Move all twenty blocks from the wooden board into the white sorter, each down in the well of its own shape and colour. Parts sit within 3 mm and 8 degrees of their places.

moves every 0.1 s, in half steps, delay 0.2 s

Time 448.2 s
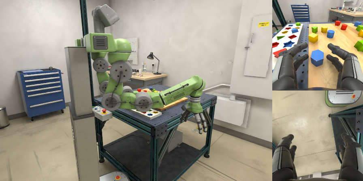C515 R582613456500600500453500588126t518426647i518574647m482574647r482426647e509573452 L522619608447532578583501556053t518535646i518465647m482465647r482535647e481586546

L497458505482486487500
L495470509471476475500
L492484514458462461500
L487494513451450449500
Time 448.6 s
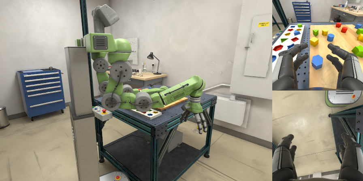C515 R582613456500600500453500588126t518426647i518574647m482574647r482426647e509573452 L522611608445540573580500560054t518535646i518465647m482465647r482535647e481583547

L485496509454442441500
L484500504463440442500
L486500501473440444500
L487502499482438449500e456488527
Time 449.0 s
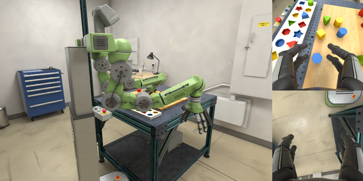C515 R582613456500600500453500588126t518426647i518574647m482574647r482426647e509573452 L520610610447577536555499583054t518535646i518465647m482465647r482535647e482565557

L489502495489438456500e456510518
Re502500501 L490504494494440464500e458520507
L494504491497440470500
L495502492500440477500
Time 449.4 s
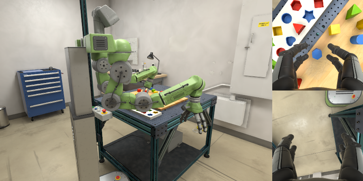C515 R582613456500600500453500588126t518426647i518574647m482574647r482426647e509574452 L519611608471596505513499599054t518535646i518465647m482465647r482535647e473561563

L498500492502440485500
L499500490503440490500
L501500491503440495500
L502500492501440498500
